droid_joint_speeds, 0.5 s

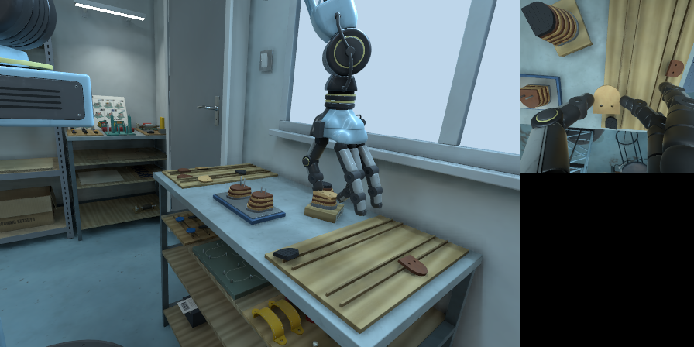R joints 19 39 -8 115 18 25 46, 610 -252 131, 6 2 -100, 4 -100 -1, 44, tips 0 -35 176, 30 95 176, 0 32 178, -30 98 176. Torso joints 554. Base. Camera 134 -631 307, 57 78 -25, 81 -58 7

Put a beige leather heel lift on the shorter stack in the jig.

[0.14, -0.07, 0.23, 0.12, -0.19, -0.07, -0.52, 0.81, 0.000, 0.000, 0.000, 0.000, 0.000, 0.000, 0.000, 0.000, 0.000, 0.000, 0.000, 0.000, 0.000, 0.000, 0.000, 0.000]
